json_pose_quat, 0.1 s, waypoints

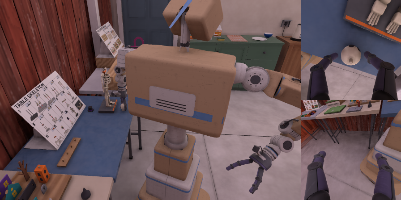R -113 -325 152, -65 56 -51, 74 62 -26, 126, tips 0 -74 146, 0 74 147. L 309 515 39, 0 0 -100, 70 72 0, 68, tips 0 43 146, 0 -42 147. Base. Camera -763 -207 881, 77 36 -53, 42 -91 -1
{"right": {"position": [-0.113, -0.325, 0.152], "rotation": [0.485, -0.424, -0.758, -0.100], "gripper": 0.126, "thumb": [0.000, -0.074, 0.146], "index": [0.000, 0.074, 0.147]}, "left": {"position": [0.309, 0.515, 0.039], "rotation": [0.002, 0.375, 0.927, 0.000], "gripper": 0.068, "thumb": [0.000, 0.043, 0.146], "index": [0.000, -0.042, 0.147]}, "base": [0.000, 0.000, 0.000]}

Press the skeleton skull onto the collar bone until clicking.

{"right": {"position": [-0.113, -0.323, 0.152]}, "left": {"position": [0.309, 0.515, 0.040], "rotation": [0.002, 0.375, 0.927, 0.001]}}
